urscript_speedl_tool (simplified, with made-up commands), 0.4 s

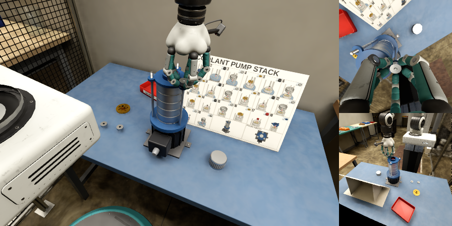R 50 271 431, -1 100 1, -38 0 -92, 32, tips 0 -24 147, 23 -7 147, 14 20 146, -14 19 146, -23 -8 147. Base. Camera 584, 2 68 73, 100 -3 0

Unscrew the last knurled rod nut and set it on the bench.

speedl(in_tool([0.001, -0.001, 0.013, 0.00, 0.00, 0.49]), a=5)
rq_move(217)
set_thumb([0.000, 0.015, 0.000])
set_index([-0.012, 0.005, 0.000])
set_middle([-0.008, -0.009, 0.000])
set_ring([0.008, -0.011, 0.000])
set_little([0.014, 0.005, 0.001])
set_base([0.000, 0.000, 0.000])
